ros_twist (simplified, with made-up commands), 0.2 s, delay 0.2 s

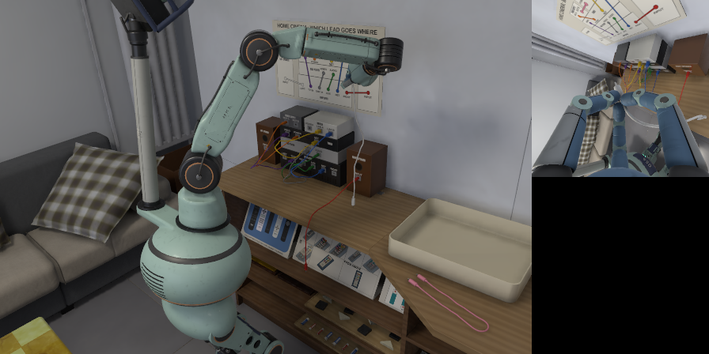R 485 -161 526, 41 78 -46, -22 -41 -89, 3, tips 0 -9 146, 8 5 137, -9 3 137. Base. Camera -712 -991 923, 61 65 -45, 70 -71 -7

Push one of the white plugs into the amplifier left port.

twist: {linear: {x: 0.000, y: 0.000, z: 0.000}, angular: {x: 0.00, y: 0.00, z: 0.00}}
gripper: {position: 0.001}
thumb: {thumb_x: 0.000, thumb_y: 0.000, thumb_z: 0.000}
index: {index_x: 0.000, index_y: 0.000, index_z: 0.000}
middle: {middle_x: 0.000, middle_y: 0.000, middle_z: 0.000}
cmd_vel: {linear: {x: 0.000, y: 0.000}, angular: {z: 0.00}}
